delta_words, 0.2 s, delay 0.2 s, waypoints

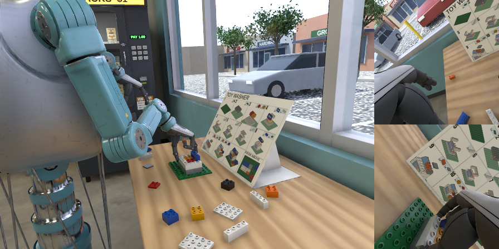R -25 339 872, 5 99 -14, 95 0 32, 39, tips 14 10 124, 14 82 125, 6 45 63. L -236 142 1023, 0 100 0, -74 0 -68, 96, tips 15 12 123, 21 -106 124, 4 -106 125. Base. Camera 385, -2 24 97, 100 7 0

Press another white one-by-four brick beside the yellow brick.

R down 6 near 2 tipaway 0 close 13t500499500i500501500m500500500 L right 1 tipaway 0 B500500500
